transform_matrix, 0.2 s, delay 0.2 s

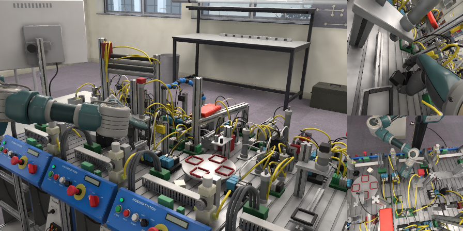R 542 -294 871, -4 -16 -99, 86 -50 5, 54, tips 15 13 124, 23 81 125, 6 81 125, -10 40 66, -22 39 60. Camera -417 -1168 1469, 76 56 -34, 59 -80 1
matrix: 0.505 0.862 -0.038 0.542 0.848 -0.504 -0.163 -0.294 -0.159 0.050 -0.986 0.871; gripper: 0.054; thumb: 0.015 0.013 0.124; index: 0.023 0.081 0.125; middle: 0.006 0.081 0.125; ring: -0.010 0.040 0.066; little: -0.022 0.039 0.060

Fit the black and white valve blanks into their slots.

matrix: 0.485 0.875 -0.012 0.541 0.863 -0.481 -0.154 -0.297 -0.141 0.065 -0.988 0.848; thumb: 0.015 0.012 0.124; index: 0.023 0.082 0.125; middle: 0.006 0.082 0.125; little: -0.021 0.039 0.060
